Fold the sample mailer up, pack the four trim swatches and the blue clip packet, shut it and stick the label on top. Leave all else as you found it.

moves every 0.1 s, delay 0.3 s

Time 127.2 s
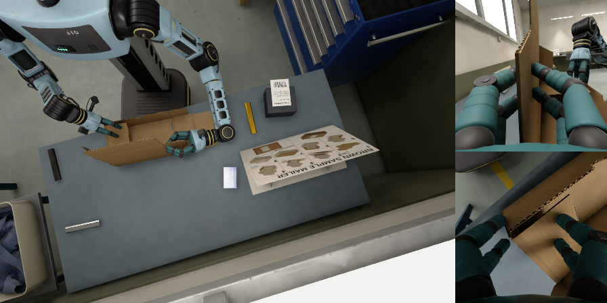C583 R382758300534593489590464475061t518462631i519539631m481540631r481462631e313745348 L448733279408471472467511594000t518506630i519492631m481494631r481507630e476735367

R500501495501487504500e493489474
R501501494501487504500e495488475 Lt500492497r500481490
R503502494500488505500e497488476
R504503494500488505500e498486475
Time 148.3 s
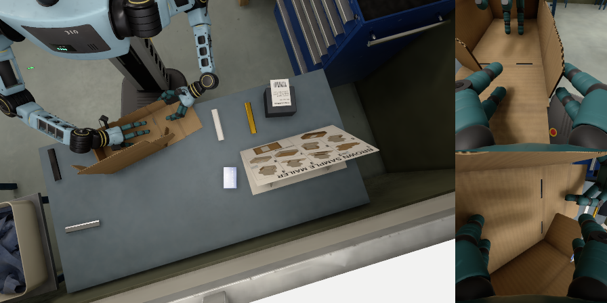C583 R408762296560576526570434530112t519434631i519566631m481566631r481434631e308728318 L436767323416534458455500589069t519543631i519457631m481457631r481543631e468719415

L503497481
L500497481
L496498481
L492498481
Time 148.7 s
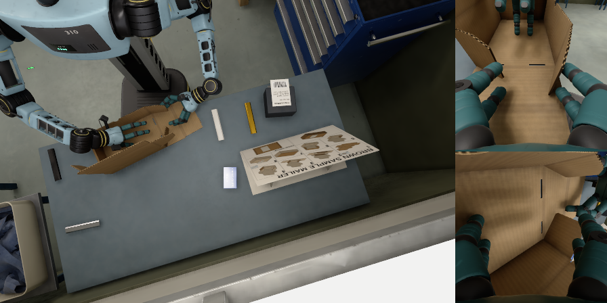C583 R408762296560576525570435530112t519434631i519566631m481566631r481434631e308728318 L439766317416534458455499589071t519544631i519457631m481457631r481543631e471722411

Rt500498499 L489498483t500498499
L486499486
L483499488
Rt500498499 L481499489
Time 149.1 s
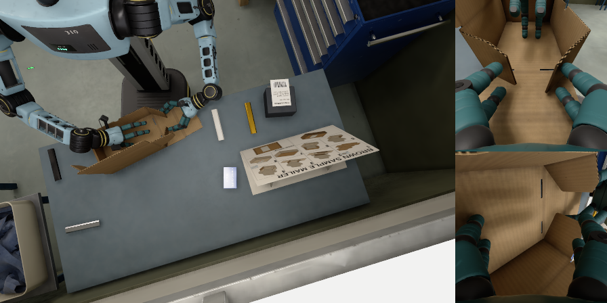C583 R408762296560576525570435530112t519434631i519566631m481566631r481434631e308728318 L438765311416534458455499589070t518544631i519457631m481457631r481543631e473724406

L480499489
L480500490t500500501
R501505502499499502500 L480500492
R502507503498499505500 L481501494t500501501
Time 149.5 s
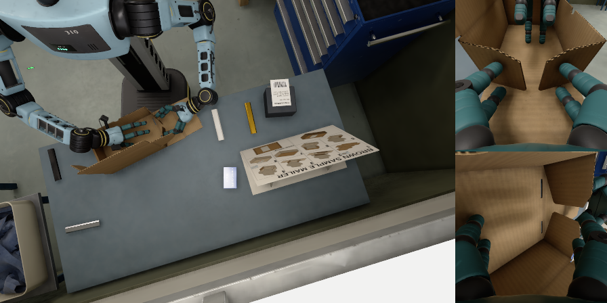C583 R408762296560576525570435530112t519434631i519566631m481566631r481434631e308728318 L433765307416534458455499589068t518542630i519457631m481457631r481543631e473726403

R504508503496499509500 L486501496
R505509504496500511500
R505510504495500512500
R505510504495500513500
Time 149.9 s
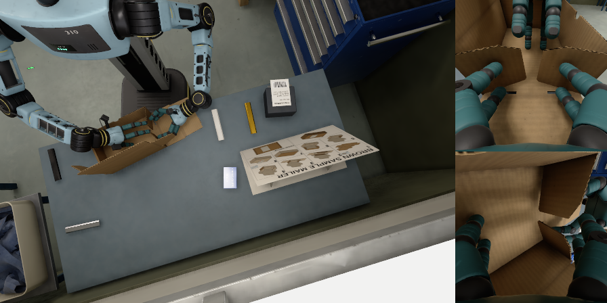C583 R408763297557579524572438531112t519434631i519566631m481566631r481434631e309727317 L427765304416534458455499589069t518542631i519457631m481457631r481543631e472728402

R504510503495500513500
R503510503495500513500
R502510503495500512500
R502509503496500511500r500499499 Lt500501500
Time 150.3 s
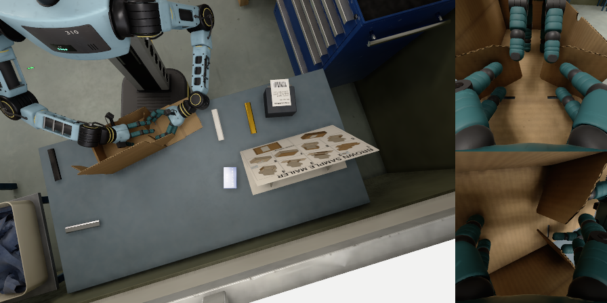C583 R410765297545588518580452535112t519434631i519566631m481566631r481434631e315725314 L426765304416534457455499589069t518543631i519457631m481457631r481543631e472728402

R500507502
Rt500499500r500498499 Li500499500
hold
Rt500500501
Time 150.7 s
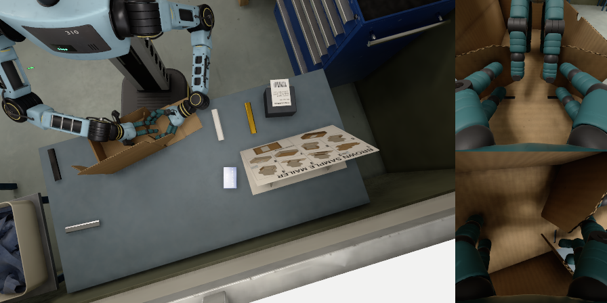C583 R411768298531594513586466538112t519433630i519566631m481566631r481435631e321723312 L426766304416534457455499589069t518543631i519457631m481457631r481543631e472728402

hold
Rt500501501 Lt501501499
R499503501500500499500 L506499504499500500500
Rt500502500r500501500 L520497512498500499500
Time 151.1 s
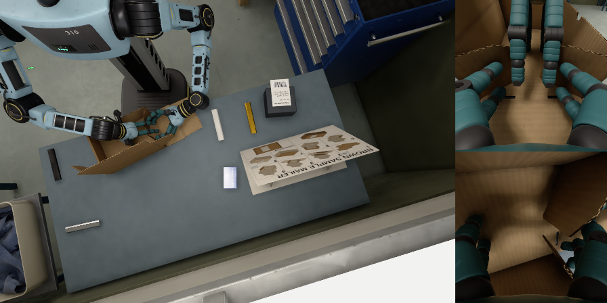C583 R411768298529595512587468538112t518432631i519566631m481566631r481434631e321722312 L426766304416534457455499589069t518543631i519457631m481457631r481543631e472728402

L532496520496501498500t500496500i500505500m500505500r500495500
L536496524494502497500t499491500i500513499m500513499r500487499
R499502501t500502500 L535495527490503495500t499488500i500518499m500517499r500483499
Ri500499500 L531494527485504493500t499497501i500503500m500503500r500498500
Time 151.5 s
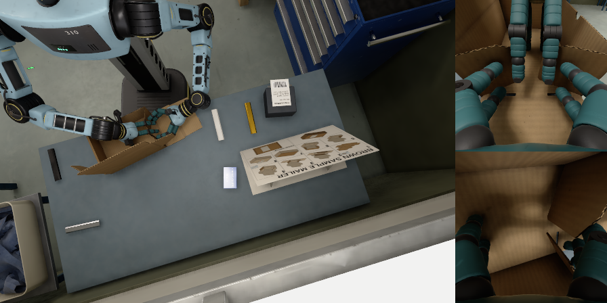C583 R411768298529595512587469538112t518433631i519566631m481566631r481434631e322722312 L430765305416534457455501589070t519544630i519457631m481457631r481543631e472726404

Rt500503501r500500501 L529493528482505492500t500499500i500501500m500501500r500499500
Rm500499500 L527492528480505491500t500498500m500498500
L525493527480505491500t500495500i500504500m500505500r500495500
Rt500502501 L523494526480505491500t500495500i500505500m500505500
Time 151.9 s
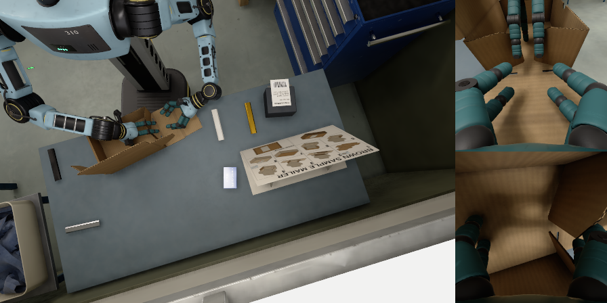C583 R411768298529595512587469538112t519433630i519566631m481566631r481434630e322722312 L441763314417534456458514590049t518535631i519469631m481469631r481531631e470722411

Rm500499501 L521496525480506491500t500495500m500505500
L518498523480506491500t500495500i500505500m500505500r500495500e483503508
L515500522480506490500t500495500i500505500m500505500r500495500e481506506
Rt500501501r500501501 L513503521480506490500t500495500i500505500m500505500r500495500
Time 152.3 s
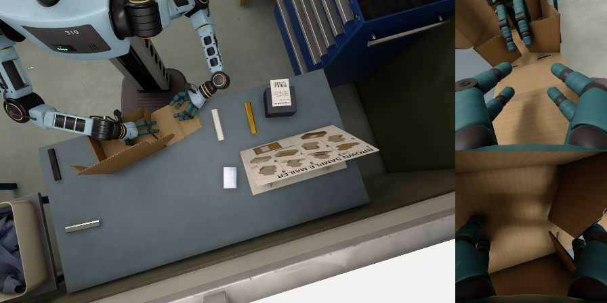C583 R411768298529595512587469538112t519435631i519566631m481566631r481434631e322722312 L450761323418532453466538586044t518531631i519471631m481471631r481529631e465720416

Ri500499501 L511504520480506490500t500495500i500505500m500505500r500495500
Rr500501500 L510504520480506491500t500495500i500505500m500505500r500495500
Rt501500500 L510504519480505491500t500495500i500505500m500505500r500495500
Rr500502500 L510504519480505491500t500495500i500504500m500505500r500495500
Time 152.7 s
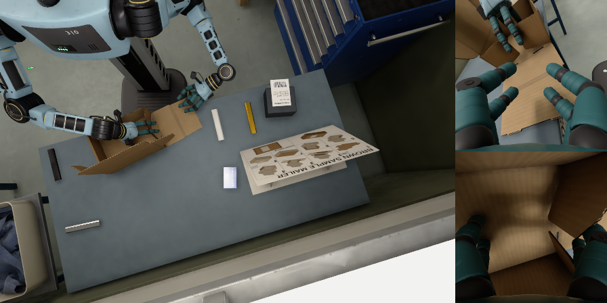C583 R411768298529595512587469538112t519435631i519566631m481566631r481434631e322723312 L455761331418530451477560576033t518525631i519476631m481476631r481524631e459721418

L510505518480505491500t500495500i500504500m500505500r500495500
Rm500499500r500501500 L509506518480506490500t500495500i500504500m500505500r500495500
Rr500499500 L508508516480506490500t500495500i500504500m500505500r500495500
Ri500499500 L507510514481506490500t500495500i500504500m500505500r500495500
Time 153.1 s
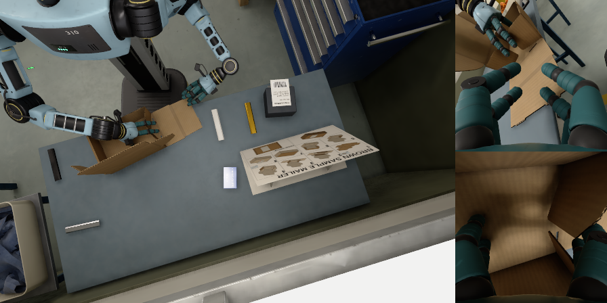C583 R411768298529595512587468538112t519435632i519566631m481566631r481435631e322723312 L459763337419527449488578561022t518519631i519481631m481481631r481519631e456722419

Rt500499500 L506514511481505491500t500495500i500504500m500505500r500495500
L504517509481505491500t500496500i500504500m500504500r500495500
Rr500499499 L502520507480505491500t500495500i500504500m500505500r500495500
Rt500499499 L501523505480506490500t500495500i500504500m500505500r500495500
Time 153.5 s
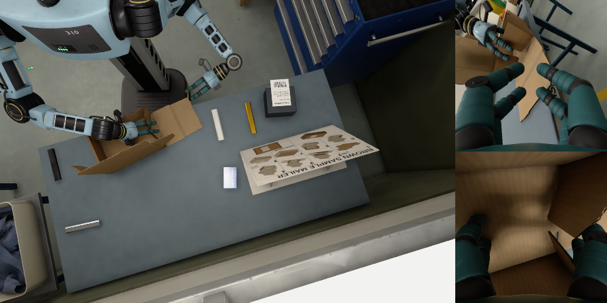C583 R411768298529595512587468538112t519435631i519566631m481565631r481435632e322723312 L462766342418525448501591542011t518513631i519485631m481487631r481513631e454724418

L500527503483505491500t500495500i500504500m500505500r500495500
L498532500488504493500t500498500i500500501m500503500r500497500
Rm500501500 L492528495t500497499i500506498m500506498r500494498
L483519491t500492496i500513494m500513494r500487494
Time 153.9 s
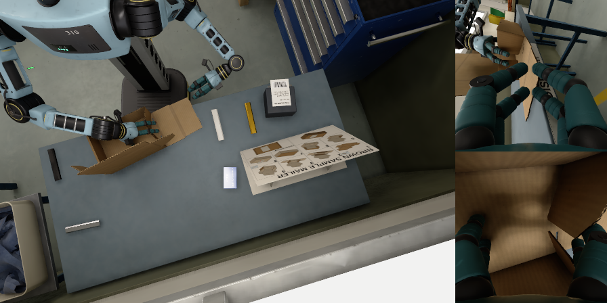C583 R411768298529595512587469538112t519435631i519565631m481565631r481434631e322723312 L463773345417521448513597520001t518507631i519490631m481492631r481508631e454728414

L478504490499500499500t500488494i500519491m500519490r500481490
L480489491498500499500t500488494i500518491m500519490r500481490
Rm500499500 L485477494496500499500
L490469494495501498500m500518490r500482490
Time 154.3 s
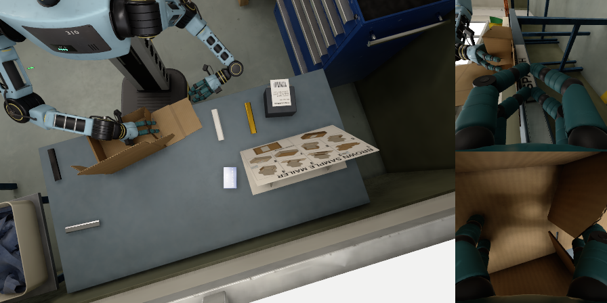C583 R411768298529595512587468538112t519434631i519566631m481567631r481434631e322723312 L460781343417520448517598511000t518504630i519493630m481494631r481506631e452731411

Rr500500501 L493466493494502498500
Rm500499500 L495466491494503497500m500518490
L496468488496504498500e504495504
L497469484e509496501
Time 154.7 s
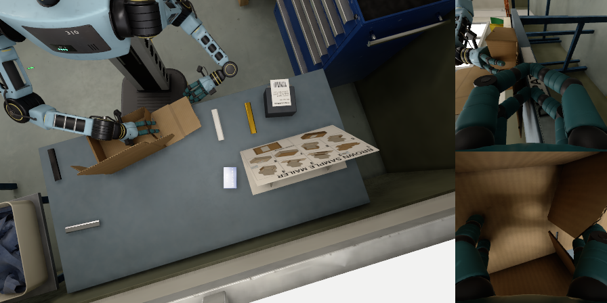C583 R411768298529595512587468538112t519433631i519566631m481566631r481434631e322723312 L455774341417520448519598507000t518504630i519493630m481495631r481505631e449729414

Rr500501500 L496471480501503500500e511498499
Ri500501500 L495472479503503500500
Rt500501501 L493473478505503500500
Rr500502500 L492473478507502500500
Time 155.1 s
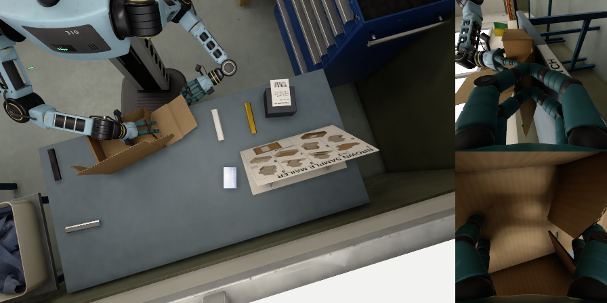C583 R411768298529595511587469538112t519433631i519566631m481566631r481433631e322722312 L454764336416520450522598503000t518504630i519493630m481495631r481505631e451728415

Ri500499500 L489474478507501500500
L486476479506501499500
Rm500500501r500499500 L482478479504500497500
Rr500499500 L479479481503500496500
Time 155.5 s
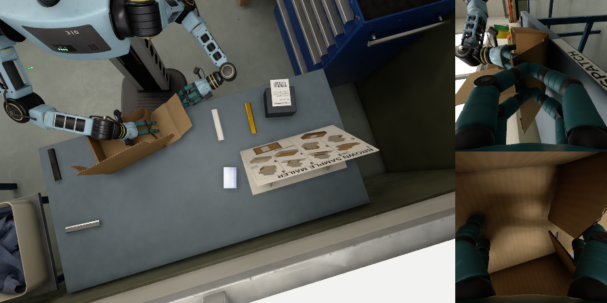C583 R411768298529595512587469538112t519434631i519567631m481566631r481434631e322723312 L452755329414524454522597508000t518504630i519493630m481495631r481505631e455728414

Ri500499501 L477480481503500495500
L476481482503500494500
Rt500502500 L479485485502500495500
Rm500498500 L486491491
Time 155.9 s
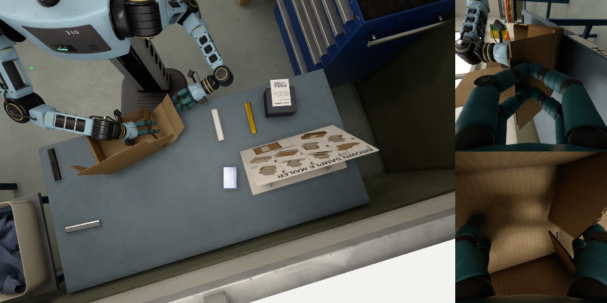C583 R411768298529595512587469538112t519433631i519566631m481567631r481434631e322723312 L447748322415529456526596514000t518504630i519493630m481495631r481505631e457728412

hold
hold
Ri500498500
hold
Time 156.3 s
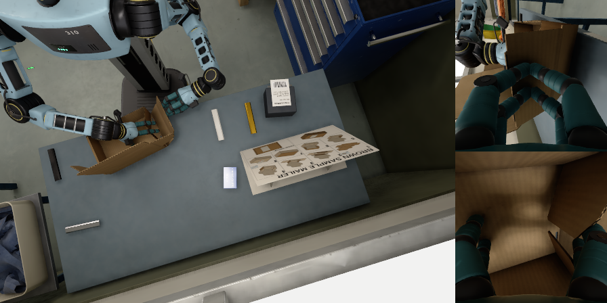C583 R411768298529595512587468538112t519435631i519566631m481566631r481434631e322723312 L441743318416535457531594516000t518504630i519493630m481495631r481505631e458729411

R498502501501500498500 L499501501
R497499500503500493500 L503507502499500501500t500495496i500511494m500511493r500489493
R495496499506500487500 L507514504499500502500t500502500i500502499m500502498r500498498
R493494498508500482500t500500501 L511519505498500504500t500519501i500484501m500482500r500517500
R491494498509500480500 L512522507498500504500t500508501i500493501m500492501r500508501
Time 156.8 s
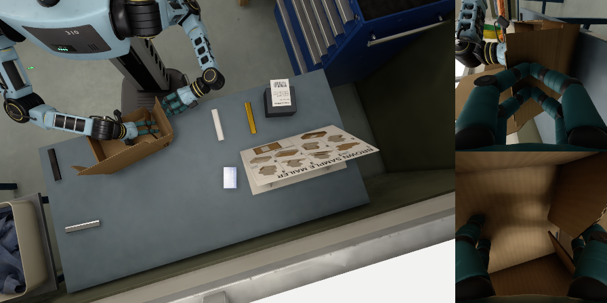C583 R411768298531594512587467538112t519435631i519565631m481565631r481434631e321723312 L441744318416534457530594516000t518504630i519493630m481495631r481505631e458729411

R491494497509500480500i500501500 L513524507498500504500t500517501i500483501m500481501r500518501
R491494497508500481500 L513523507498500504500t500522500i500476500m500472499r500523500
R491490496506500486500m500500501 L509517505m500468498r500522500
R490485495503500492500t500504499i500499500m500495500r500505500 L505509503m500471497
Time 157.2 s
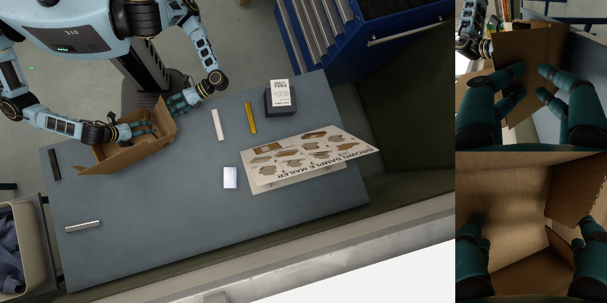C583 R409765297548585520578448534112t518434632i519565631m481565631r481434631e313726315 L445751320415529456526596513016t518517631i519484631m481485631r481516631e457730411

R486488493499500501500 Lm500480497
R481496492495499510500t500509499m500490499r500510500 Lt500502500m500488498
R478504490493498515500t500510500m500490500r500511500 Lm500494499
R478508490492497517500t500509502i500484504m500487503r500514503 Lm500501501
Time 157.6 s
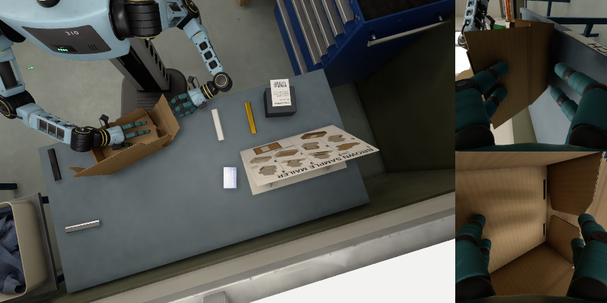C583 R407761296556579524573439531111t519438631i519565631m481562632r481437631e308727316 L448755321414526456523597512058t518537631i519463631m481453629r481537631e457731410

R478510490491497518500t500504500i500495500m500497500r500503500 Lm500507502
R478511491491498518500t500511499i500489499m500490499r500510499 Lm500509502
R478511491491498519500t500509499i500494498m500494498r500506498 Lm500510502
R477510491492498519500t500510500i500491499m500492499r500508499 Lm500508502
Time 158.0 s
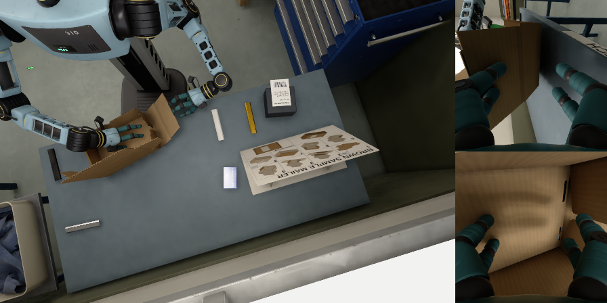C583 R399763292541590518581456538094t519448632i519557633m481551633r481449633e308723313 L448755321414526456523596512059t518538631i519462631m481451629r481538631e457731410

R477510491492497519500t500512500i500489500m500489500r500510500 Lm500506501
R477511491492497518500t500512500i500489500m500488500r500512500 Lm500504501
R481514494492498516500i500489500m500488500r500512500
R486517496493499514500t500503500i500489500m500495500r500505500
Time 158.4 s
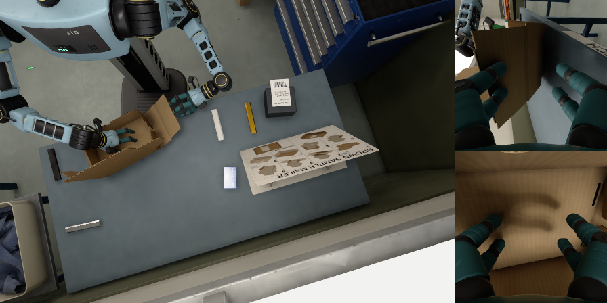C583 R391767288521597509587478544074t519459631i519549631m481543631r481457631e309719310 L448755321414526456523596512060t518538631i519462631m481462631r481538631e457731410

R492516498494500510500t500503499i500496499m500495499r500504499 Lm500499500
R495513498496500507500t500508499i500489499m500488498r500512498
R497509499498500504500t500499500i500496500m500500499r500500499
Rm500503500r500498500 Lm500498499
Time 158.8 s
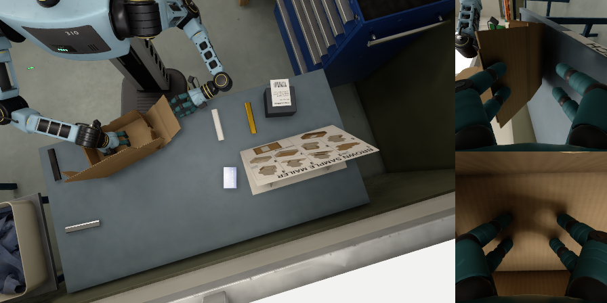C583 R386772286504600501589496546054t519468631i519537631m481533631r481467631e311718308 L448755321414526456523596512059t518538631i519462631m481464632r481538631e457731410

Rt500495501m500506501r500495501 Lm500497499
Rt500495501
Rt500495501i500499501m500503501
Rt500494501
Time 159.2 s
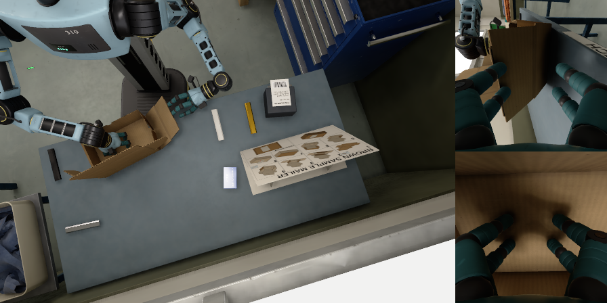C583 R386773286500600500589500546047t519470631i519533631m481531630r481469630e313717308 L448755321414526456523596512059t518538631i519462631m481463631r481538631e457731410

Rm500504501r500497501 Lm500498500
Rt500494501
Rt500494501m500504501r500497501 L498499499
Rm500505501 Lm500498501
Rr500496501
Rt500495500 Lm500498501
R498506500
Rm500505500r500496500
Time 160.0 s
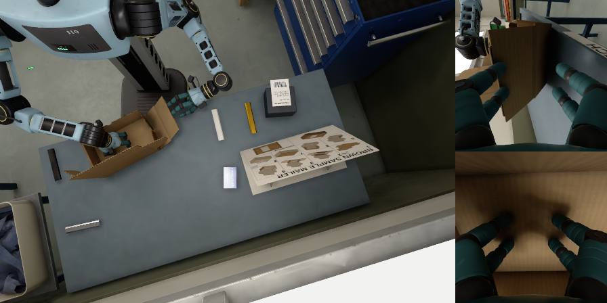C583 R386773286500600499589500546050t519467631i519533631m481532631r481468631e313717308 L448755321414526456523596512059t518538631i519462631m481462631r481538631e457731410

Lm500499500
R498505500501500498500t500502500i500495500m500498500r500502500 L496502499
R497503500503500494500t500507499i500489498m500489498r500509498 L491506497500499500500
R497502499506500489500t500513498i500482496m500481496r500517496 L484504494
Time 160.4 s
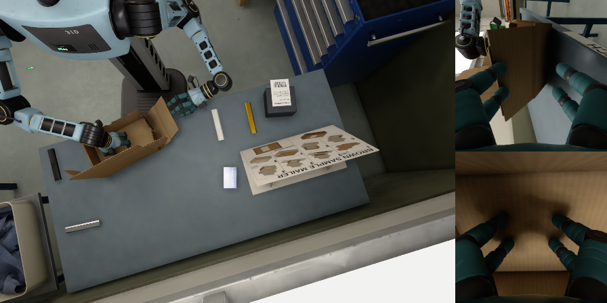C583 R386773286501600499589500546054t519463631i519533631m481533631r481468631e312717308 L448755321414526456523596512059t518538631i519462631m481461631r481538631e457731410

R497501499508500486500t500515497i500482495m500480495r500519495 L477497491
R499500500508500484500t500502501i500508501m500507501r500493501 L474489488m500500499
R499499500508500484500 L474487487
R499498501506500486500t500492503 L475486488
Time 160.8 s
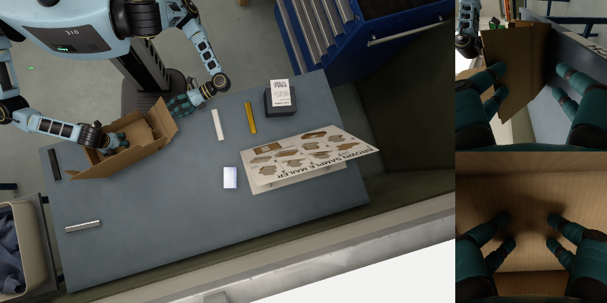C583 R385773285506600503588493546039t519467630i519522629m481522629r481477629e309718309 L445756319414526455523597512059t518538631i519462631m481461631r481538631e455731410

Rt500492502 L475487488
Rt500493502r500494501 L474488488
R499503500501501497500t500493501r500494501 L473491487500500499500
Rt500492501 L473493487m500499501
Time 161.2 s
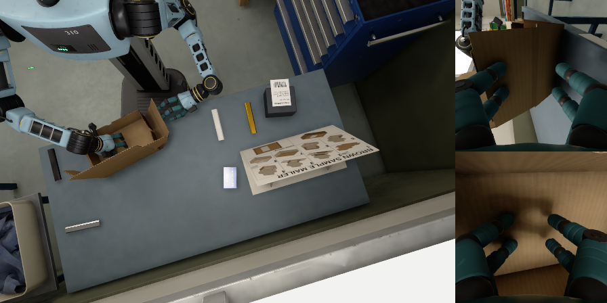C583 R385771285521597511586476545045t519470630i519531631m481531631r481471630e304719311 L436752315415526455523596513059t518538631i519462631m481462630r481538631e453732409

Rr500495501 L473494486
Rt500492501r500494501 L474496487502500496500
L478500489504499492500
Rt499492501 L480504491506499488500
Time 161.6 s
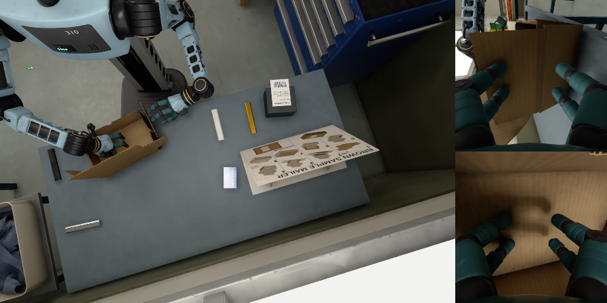C583 R385771285524596512586474544047t519469631i519533631m481532631r481469631e303720312 L428749311415527455524596513059t518538631i519462631m481462631r481538631e451734408

R498505500t499491501r500494501 L482507492507500486500
L484507492508500485500
Rr500494501 L488505494509500484500m500501500
Rt500491501r500494501 L491504495509500483500
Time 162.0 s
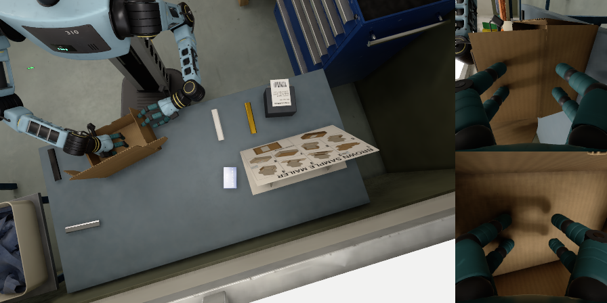C583 R385771286524596512586474544048t519469631i519533631m481532631r481468631e303720312 L421750307418536456532593517060t518538631i519462631m481461631r481538631e453735406

Rr500493501 L493504496509500482500
Rt500490501 L493504496509500482500m500503500
L493504496509500483500m500504500
L492505496509500482500
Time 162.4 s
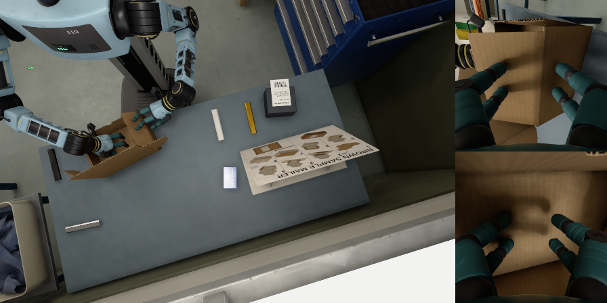C583 R386771286524596511586474544048t519468631i519533631m481532631r481468631e303720312 L417752305426555461548584526060t518538631i519462631m481460631r481538631e459736401

L492506496510500481500i500501501m500504500
L492506496511500479500m500504500
Rt500490500r500493500 L492507496511500478500
L493507496511500478500m500503500
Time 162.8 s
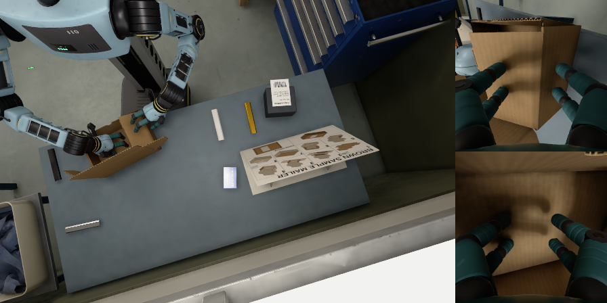C583 R386771286524596511586474544049t519468631i519533631m481532631r481467631e303720312 L416754304439572467563570534060t518538631i519462631m481461631r481538631e465738392

L493508496511500478500
L493507497511500479500m500501500
L494506497511500480500e498501449
L495506498510500481500m500499500e501497450
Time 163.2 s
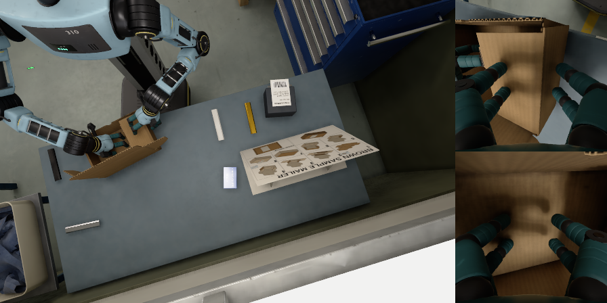C583 R386771286524596511586474544050t519467631i519533631m481532631r481467631e303720311 L414757304458588477578548542059t518538631i519463631m481464631r481538631e468740376

Rr500495501 L496506498510500482500i500499500e502493451
L496506498510500482500m500498500e502490451
Rr500496501 L495506497510500482500e506482447
Rt500493501 L496505498508500485500e509479453
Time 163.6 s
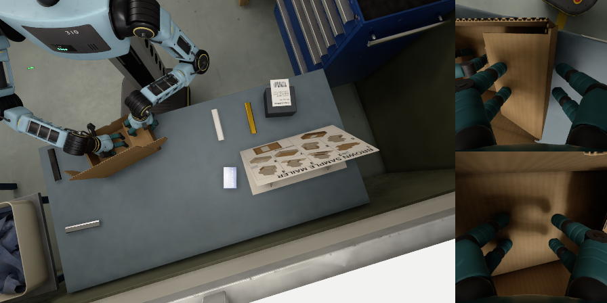C583 R385771285524597511586474544051t519466631i519533631m481532631r481466631e303719311 L413759303479597488586524546059t518538631i519462631m481464631r481538631e468740360

L499504498505500490500e508483469
Rr500496501 L500502500m500499501e505491486
Rt500493501
Li500501499
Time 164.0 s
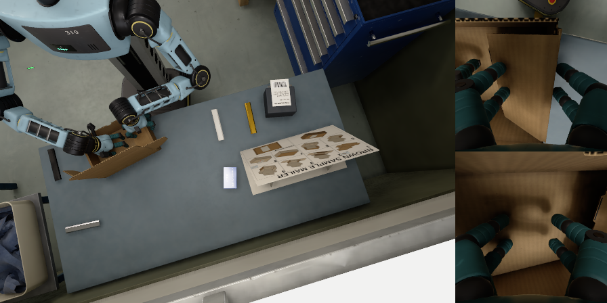C583 R385771285524597511586474544051t519466631i519533631m481532631r481466631e303719311 L412761302499600498588502548060t518538631i519461631m481463631r481538631e470734344

Rr500496501
Lt500495500i500500499m500499500r500495500
L503502502i500499500
Rt500494501 L506503504t500490500r500489500e511494503
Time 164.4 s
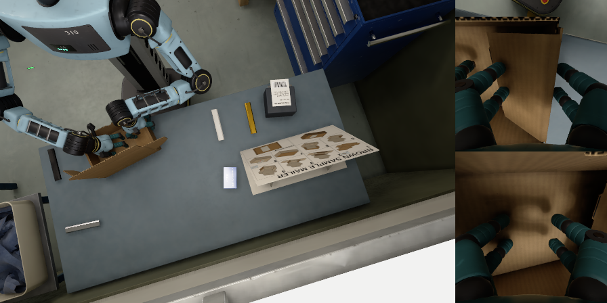C583 R385771285524597511586474544050t519466631i519533631m481532631r481466631e303719311 L412761303501600500588500548061t518538631i519461631m481461632r481538631e470733343

Rr500496501 L510504505t500488500i500500501r500488500e516491504
L511505506t500495500m500500499r500495500e518489504
L510504505t500495500i500501501m500499500r500495500e516490503
L508503504t500495500i500501500r500494500e514490502
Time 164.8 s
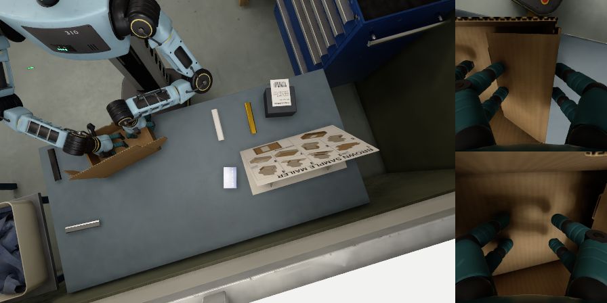C583 R385771285524597511586474544050t519467631i519533631m481532631r481467631e303719311 L413762303500600500588500548056t518531631i519459631m481459631r481531631e473732344

L506502502i500500499
Rr500496500 Lt500495500i500499500m500501500r500494500
Lt500495500m500500499r500494500
Lt500495500m500500499r500494500
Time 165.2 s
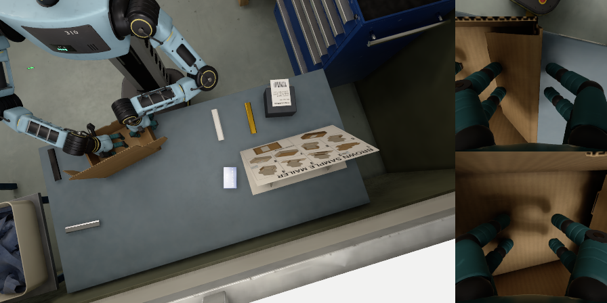C583 R385771285524597511586474544050t519467631i519533631m481532631r481467631e303719311 L416763305500600500588500547051t518523631i519456631m481456631r481524631e478729345

L500500500t500495500m500501500r500494500
Lt500495500i500501500m500501501r500494500
Lt500495500r500494500
Lt500495500i500501500r500494500
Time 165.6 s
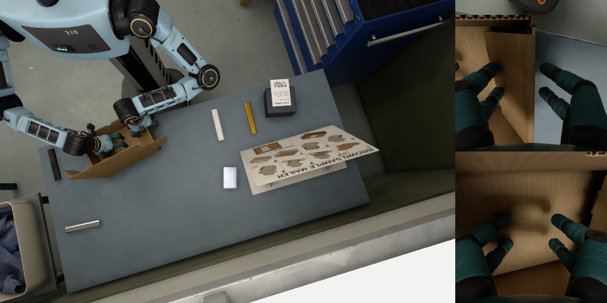C583 R385771285523597511586474544050t519467631i519533631m481532631r481467631e303719311 L417763305500600500588500547047t518517631i519453631m481454630r481517631e478729346

Lt500495500m500501500r500494500
Lt500495500m500500499r500497500
Lr500500499
Lt500490495i500519500m500519500r500483492
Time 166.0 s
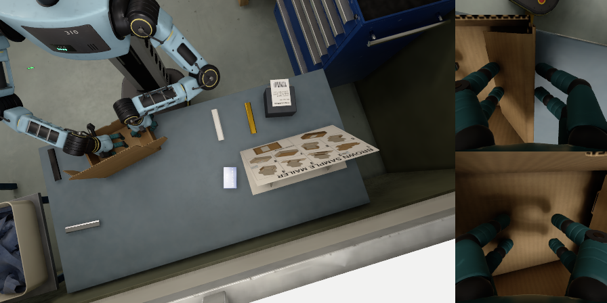C583 R385771285523597511586474544050t519467631i519533631m481532631r481467631e304719311 L417763305500600500588500547042t518511631i519453631m481454631r481511632e478729346

Rr500497500 Lt500481489i500537495m500537495r500470481
Lt500475483i500548487m500547488r500462472
Rt499495500 Lt500479486i500535490m500535490r500466474
Rt499498500 Lt500477487i500529489m500529489r500465475
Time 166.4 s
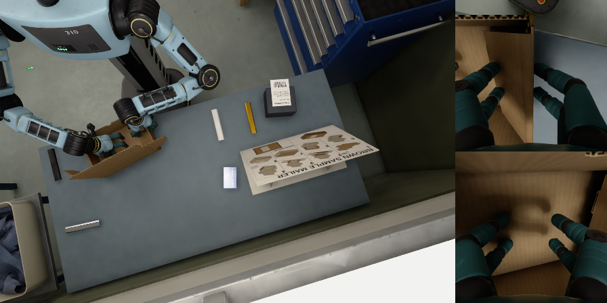C583 R385771285523597511586474544051t519466631i519533631m481532631r481466631e303719311 L417763305501600500588499548026t518506630i519464631m481464631r481506630e478729346

Rr500501500 Lt500479489i500525490m500524490r500468476
Rt500501501r500502501 Lt500483491m500522491r500470478
Rt500502501 L497498499501500499500t500483489
Rt500503501r500502501 L497499499502500496500m500524490e495499490
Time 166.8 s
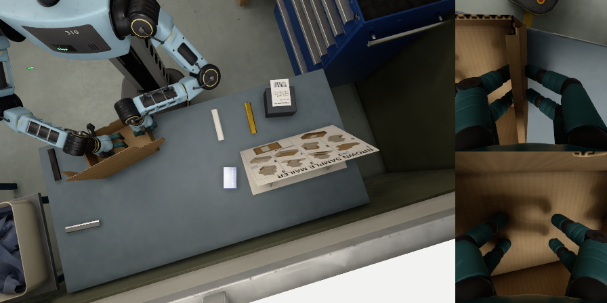C583 R385771285522597511586475544055t518462631i519533631m481532631r481464631e303719311 L418763305501600500588499548003t518497627i519478629m481478629r481497627e479729346

Rt500504501 L497501499503500494500t500484489e493498484
Rt500505501r500502500 L497502499504501492500e492497481
Rr500503500 L497502500505501492500e491497480
Rt501506501 L497503500505500491500e492494478
